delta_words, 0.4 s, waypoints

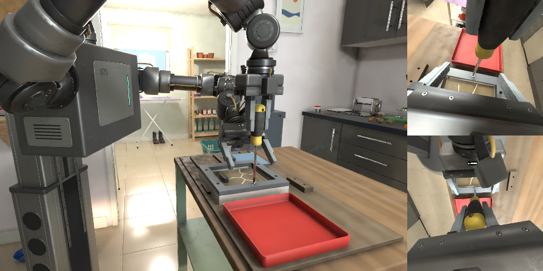R 131 109 566, 0 100 -1, 89 0 46, 33. L 126 209 582, 24 61 -76, -95 0 -30, 110. Base. Camera 1216, 0 23 97, 100 0 0

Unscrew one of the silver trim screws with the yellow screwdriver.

R right 1 up 5 away 1 tipaway 1 ccw 31 close 32 L right 1 tipaway 0 B500500501
